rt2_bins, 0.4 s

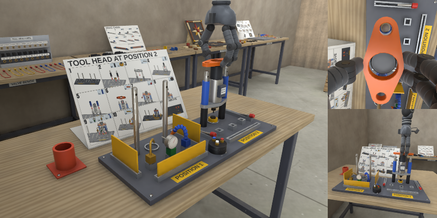R 847 -324 1055, 0 0 -100, -98 -19 0, 53, tips 0 -39 176, 15 37 178, -15 37 178. Base. Camera 180 291 1213, 80 -48 -36, -51 -86 0

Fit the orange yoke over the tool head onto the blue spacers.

0 128 128 105 128 129 128 191 128 128 128 128 128 128 128 128 128 128 128 128
